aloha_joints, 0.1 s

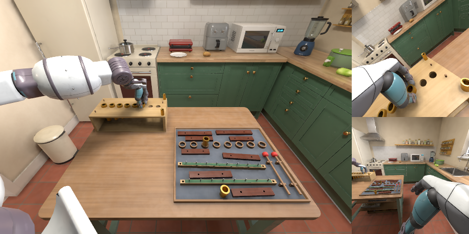R joints 14 58 64 111 117 -102 3, 401 -551 1152, -7 55 -83, 92 36 15, 119, tips 21 -13 152, 30 130 154, 6 130 155. L joints 135 96 -109 113 56 -65 57, 603 641 941, -1 1 -100, -85 -53 0, 23, tips 22 -36 153, 34 -79 154, 9 -79 154. Torso joints 405. Base. Head 40 38. Camera 213 56 1369, 60 51 -61, 65 -76 0
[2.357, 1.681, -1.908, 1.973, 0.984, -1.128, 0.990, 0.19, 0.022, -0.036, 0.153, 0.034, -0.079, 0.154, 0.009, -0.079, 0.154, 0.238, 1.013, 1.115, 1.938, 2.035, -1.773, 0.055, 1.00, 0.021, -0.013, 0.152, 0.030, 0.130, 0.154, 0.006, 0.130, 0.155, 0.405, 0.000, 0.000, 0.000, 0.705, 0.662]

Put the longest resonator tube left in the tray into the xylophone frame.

[2.352, 1.682, -1.910, 1.974, 0.979, -1.121, 0.996, 0.06, 0.023, -0.044, 0.151, 0.033, -0.074, 0.153, 0.009, -0.074, 0.153, 0.238, 1.013, 1.115, 1.938, 2.035, -1.774, 0.055, 1.00, 0.021, -0.013, 0.152, 0.030, 0.130, 0.154, 0.006, 0.130, 0.155, 0.405, 0.000, 0.000, 0.000, 0.705, 0.662]
